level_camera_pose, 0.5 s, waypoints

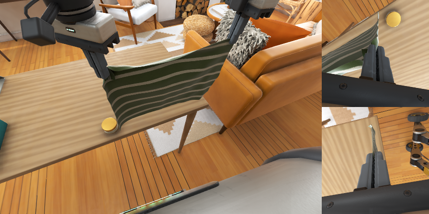R 212 219 407, -5 100 -3, 39 -1 -92, 2. L -137 218 257, 0 100 0, -93 0 37, 2. Base. Head -17 54. Camera 531, 0 81 58, 100 0 0
R553555352495600497539499408002 L466555314500600500407500537002 B500500500 E500500

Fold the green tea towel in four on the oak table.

R559556347497600498539500408000 L471558309500600500407500537000
